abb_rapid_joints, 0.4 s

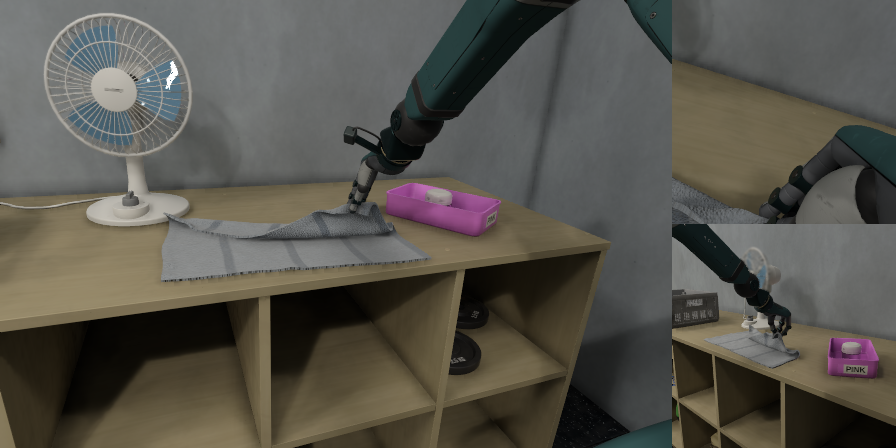R joints 1 37 93 3 28, 745 16 753, 23 28 -93, 91 -40 10, 0, tips 16 36 126, 22 52 126, 3 52 126. Torso joints 399. Camera 14 336 993, 88 -34 -34, -35 -94 4
MoveAbsJ [1.2,37.1,93.0,3.1,28.4], vmax, fine, tool0;
g_MoveTo 0.5;
Set_thumb [15.8,36.3,125.8];
Set_index [22.1,51.8,126.1];
Set_middle [3.0,51.8,126.0];
Set_torso [398.9];

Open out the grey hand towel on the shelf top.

MoveAbsJ [2.7,46.8,69.5,20.1,11.7], vmax, fine, tool0;
g_MoveTo 0.0;
Set_thumb [19.6,73.0,108.9];
Set_index [18.1,27.8,114.7];
Set_middle [4.8,39.9,119.5];
